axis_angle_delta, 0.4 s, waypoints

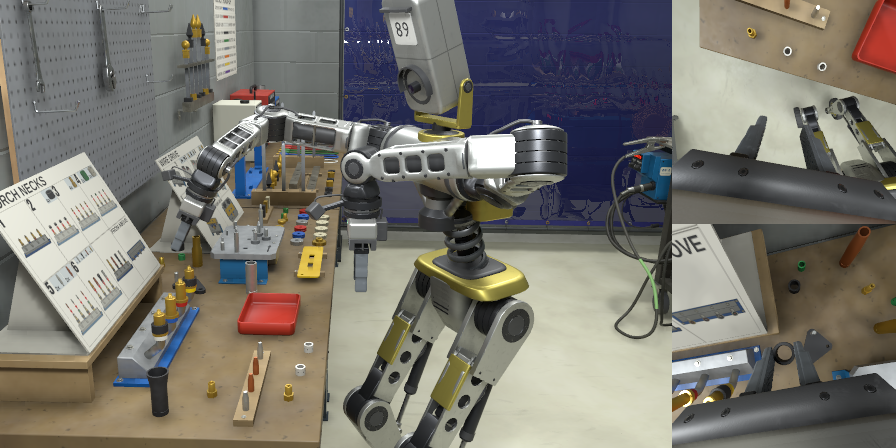R 574 -262 138, 38 -20 -90, -47 -88 0, 28. L 375 223 183, 0 0 -100, -46 -89 0, 47. Base. Camera 940 1171 618, -46 -84 -29, -88 47 1

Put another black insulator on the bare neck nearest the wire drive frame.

right position: 3.7 14.6 3.1; rotation: 0.97 0.26 0.01 0.1; gripper: 1.9
left position: 0.0 0.0 0.0
base: 0.0 0.0 0.0
